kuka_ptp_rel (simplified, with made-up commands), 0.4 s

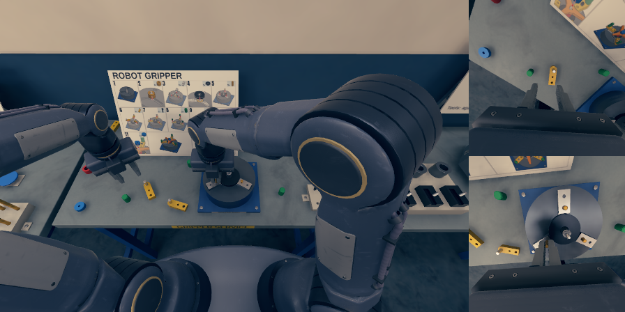R joints -62 40 -24 102 0 54 41, 354 56 97, 0 0 -100, 0 -100 0, 6. L joints -10 4 -21 117 -22 57 32, 351 307 122, 0 0 -100, 51 -86 1, 38. Torso joints 503. Base. Head 0 54. Camera 45 1 647, 58 0 -81, 0 -100 0

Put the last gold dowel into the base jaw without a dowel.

R: PTP_REL {A1 0.31, A2 0.78, A3 0.21, A4 0.43, A5 0.16, A6 -1.23, A7 -0.07}
R: GRIP(0.4)
